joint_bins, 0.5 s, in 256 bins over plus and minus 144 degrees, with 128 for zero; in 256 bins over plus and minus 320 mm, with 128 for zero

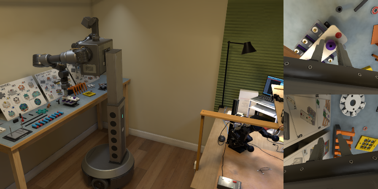R joints 103 52 -121 114 -69 0 57, 455 -370 193, 0 0 -100, -100 -6 0, 34. L joints 84 7 -115 117 -69 -17 38, 363 76 95, 0 0 -100, 35 -94 0, 32. Torso joints 885. Base. Camera -818 1913 900, 21 -91 -36, -97 -23 0

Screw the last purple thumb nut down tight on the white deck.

128 128 128 128 128 128 128 79 128 128 129 128 127 128 182 74 128 128 128 128
